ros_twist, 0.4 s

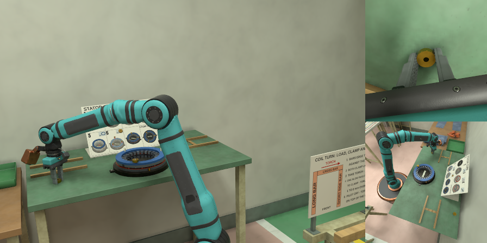R 637 441 14, 0 0 -100, -59 81 0, 29. Base. Camera -961 764 641, 82 -52 -24, -55 -84 -5

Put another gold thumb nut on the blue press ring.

twist: {linear: {x: 0.002, y: -0.006, z: 0.103}, angular: {x: 0.00, y: 0.00, z: 0.03}}
gripper: {position: 0.000}
cmd_vel: {linear: {x: 0.000, y: 0.000}, angular: {z: 0.000}}
